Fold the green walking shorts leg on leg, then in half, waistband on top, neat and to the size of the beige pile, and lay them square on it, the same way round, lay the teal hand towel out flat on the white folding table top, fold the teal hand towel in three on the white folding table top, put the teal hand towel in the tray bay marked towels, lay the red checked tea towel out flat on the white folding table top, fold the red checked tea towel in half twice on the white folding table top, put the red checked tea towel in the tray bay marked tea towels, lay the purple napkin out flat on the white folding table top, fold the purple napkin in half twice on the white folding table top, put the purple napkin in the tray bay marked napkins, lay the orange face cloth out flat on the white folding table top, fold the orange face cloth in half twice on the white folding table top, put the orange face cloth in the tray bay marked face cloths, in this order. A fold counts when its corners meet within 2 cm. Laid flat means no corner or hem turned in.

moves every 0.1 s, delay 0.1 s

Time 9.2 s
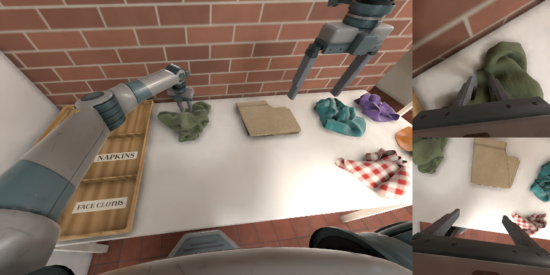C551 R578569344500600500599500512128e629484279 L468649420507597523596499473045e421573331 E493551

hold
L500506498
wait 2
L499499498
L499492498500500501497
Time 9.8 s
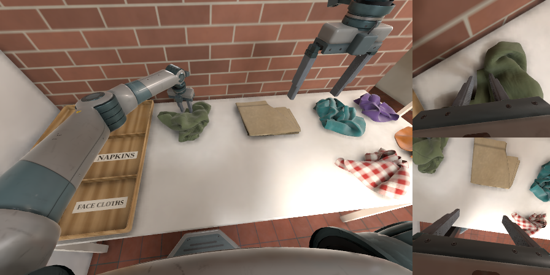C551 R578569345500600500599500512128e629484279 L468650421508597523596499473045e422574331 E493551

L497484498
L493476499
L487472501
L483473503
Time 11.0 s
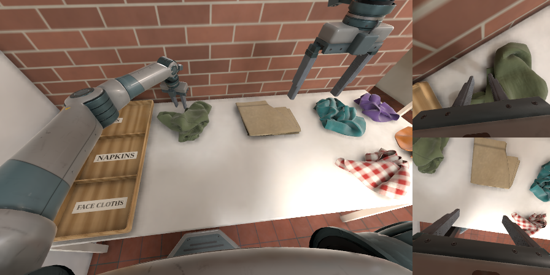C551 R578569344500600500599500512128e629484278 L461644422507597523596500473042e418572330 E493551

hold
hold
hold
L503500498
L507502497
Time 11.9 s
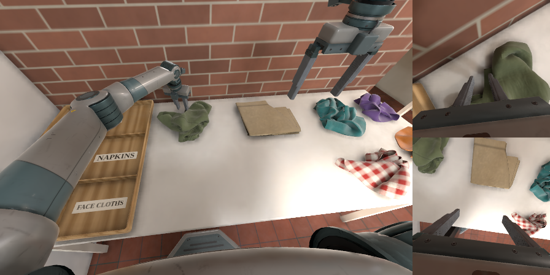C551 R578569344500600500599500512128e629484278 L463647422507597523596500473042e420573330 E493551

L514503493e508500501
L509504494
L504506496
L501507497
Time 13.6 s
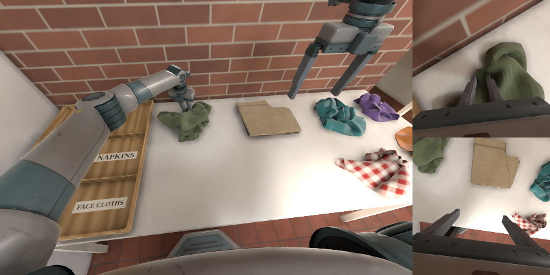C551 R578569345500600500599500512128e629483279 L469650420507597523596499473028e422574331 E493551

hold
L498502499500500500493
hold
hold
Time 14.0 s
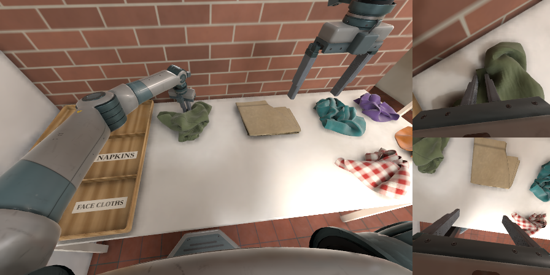C551 R578569345500600500599500512128e629483279 L469650420507597523596500473021e422574331 E493551

hold
L498503499500500501492
hold
L498502498500500501495
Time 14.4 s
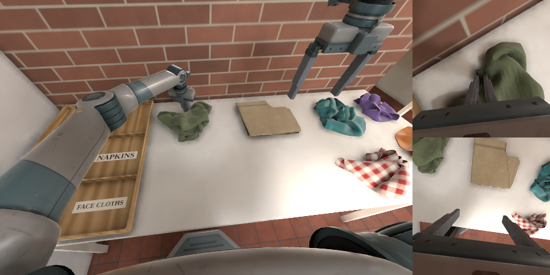C551 R578569345500600500599500512128e629483279 L469650420507597523596499473014e422574331 E493551

hold
L497503499500500500495
hold
hold
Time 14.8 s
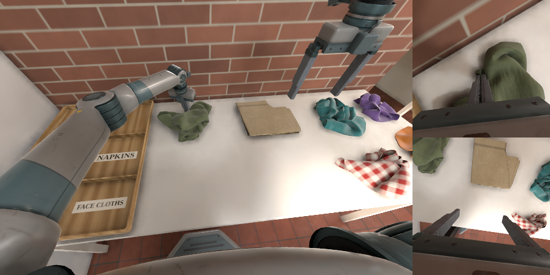C551 R578569345500600500599500512128e629483279 L469650420507597523596500473003e422574331 E493551

hold
hold
hold
L498502498
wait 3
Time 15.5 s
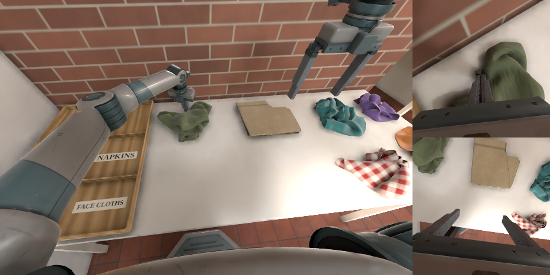C551 R578569345500600500599500512128e629483279 L469650420507597523596499473003e422574331 E493551

L497498498501499500500
L497492497
L496483495502499500500
L496475493503499499500
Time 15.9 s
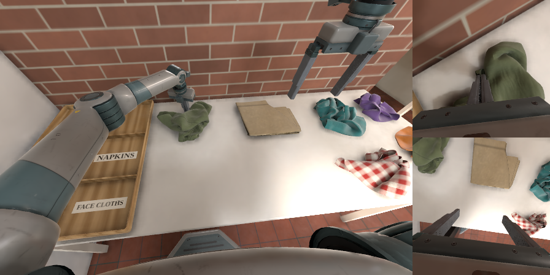C551 R578569345500600500599500512128e629483279 L469649420507597524596500473003e421574330 E493551

L497469490504498499500
L498466488
L499466486503498499500
L500465486503498499500
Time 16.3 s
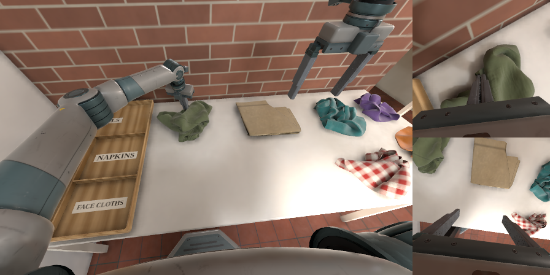C551 R578569344500600500599500512128e629483278 L468639417507596528597500475003e412569329 E493551

L500464485505497499500e478483496
L500462484506497499500e476482495
L500460480507496498500e474481494
L502458476508496498500
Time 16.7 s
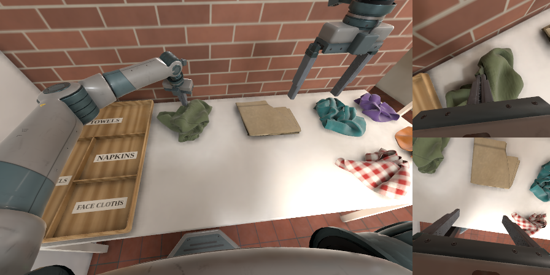C551 R578569344500600500599500512128e629483278 L468629413507594534598501478003e406565328 E493551

L502457472508495498500
L503456469508495499500
L503456467508495499500
L502454467508495499500
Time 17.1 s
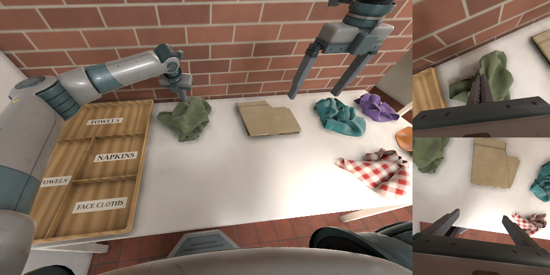C551 R578569344500600500599500512128e629484279 L470614403506590543599501484003e395558325 E493551

L501453466508495498500
Re498500502 L501452465508495498500e484477493
L500452465508495498500e486475493
L501452466507495499500
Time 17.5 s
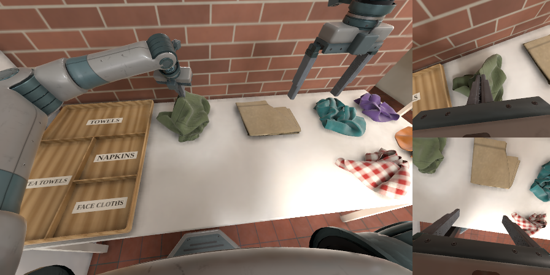C551 R578569345500600500599500512128e629483279 L470601394506586551599500489003e391553323 E493551

L501452468508495499500
L500451470508495500500
L500450471509495500500
L500449473510495500500
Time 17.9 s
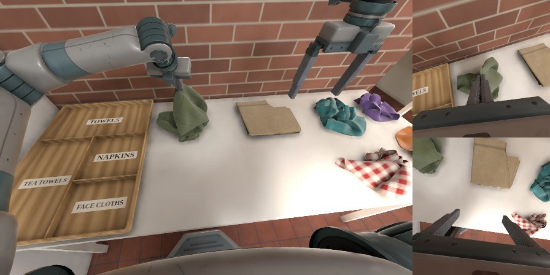C551 R578568345500600500599500512128e629483278 L471584384503580560600500494003e388543321 E493551

L500448474510494500500
L501447474510494500500e505468498
L502447474511494500500e508465498
L503447472511495501500e510462497
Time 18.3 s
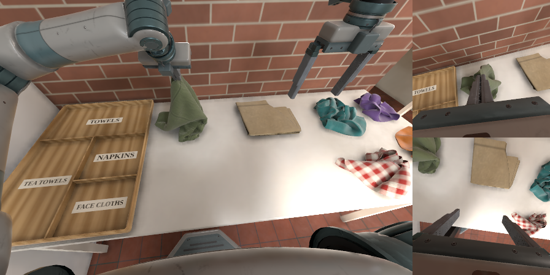C551 R578568345500600500599500512128e629483278 L471571377500574567600500500003e388537321 E493551

L505447472511495501500e511452493
L505446472510495500500e512445489
L506445472510494500500e513436483
L506447472510495500500e514432477
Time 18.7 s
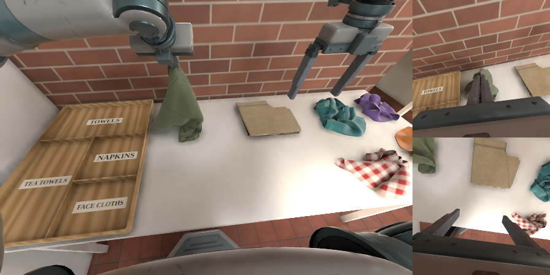C551 R578569345500600500599500512128e629483279 L473555369496566575600500505003e391523319 E493551

L505453475509495500500e513437475
L503462480507496500500e510452479
L501475486
hold
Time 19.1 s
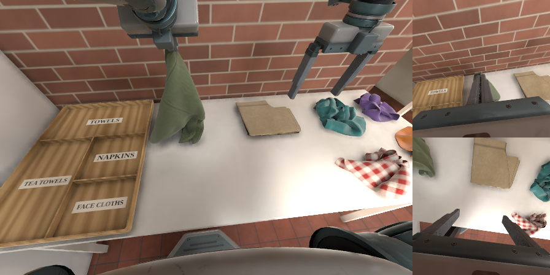C551 R578569345500600500599500512128e629483279 L475540362492558581599500510003e395503312 E493551

hold
L499497499501500500500
hold
hold
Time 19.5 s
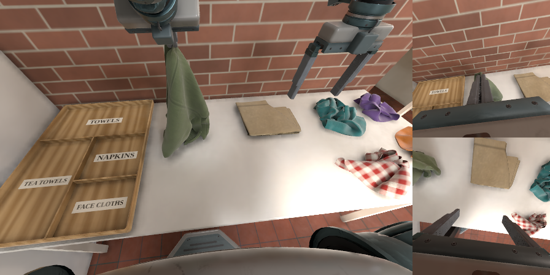C551 R578569345500600500599500512128e629483279 L475538361491558581599500511003e396499310 E493551

L499498498
hold
hold
hold
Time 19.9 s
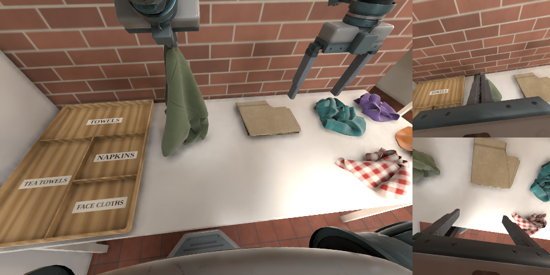C551 R578569345500600500599500512128e629483279 L475538361492558581599500510003e396499310 E493551

hold
R499496498 L499496498
R499491498e499493503 L499491498e500493501
R499483499e499485503 L499483498e500485501
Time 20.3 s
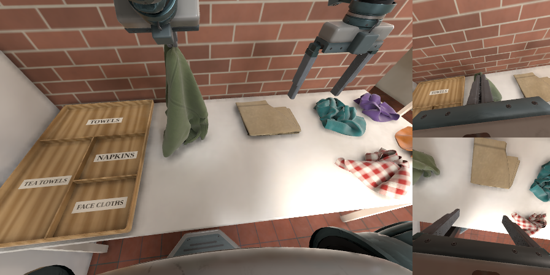C551 R578568345500600500599500512128e629483279 L475538361492558581599500510003e396499310 E493551

R499475499e499477503 L499475498e500477501
R499469498e499473502 L499469498e500473500
R499466498e498471502 L499465498e500471499
R499467498e498471502 L499466498e500471500
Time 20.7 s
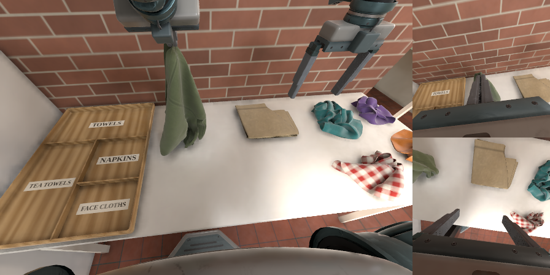C551 R578568345500600500599500512128e629483278 L475537361492558581599500510003e396499310 E493551

R499467499e498470502 L499467498e500471500
R499468499e498470503 L499468498e500471500
R499468499e498470503 L499468499e500471501
R499469499e499470503 L499469498e500471501
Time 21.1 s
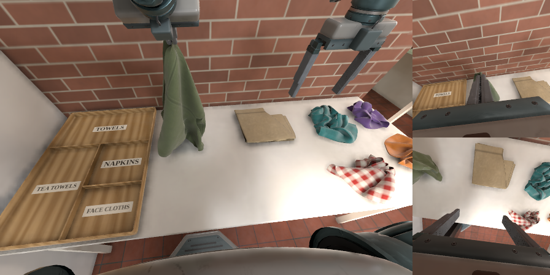C551 R578567345500600500599500512128e629484278 L475537361492558581599500510003e396499310 E493551

R499469499e499470503 L499469498e500472501
R499470498e499471503 L499470498e500472501
R499471498e499471503 L499470498e500473501
R499471498e499471503 L499470498e500472501
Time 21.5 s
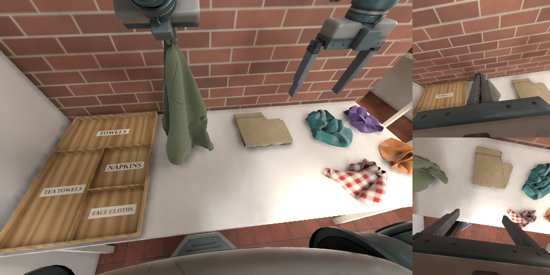C551 R578567345500600500599500512128e629483278 L475537361492558581599500510003e396498310 E493551

R499469499e499471503 L499469498e500472501
R499469499e499471503 L498469498e500472501
R499470498e499471503 L498470498e500472501
R499473498e499471504 L498473499e500473502
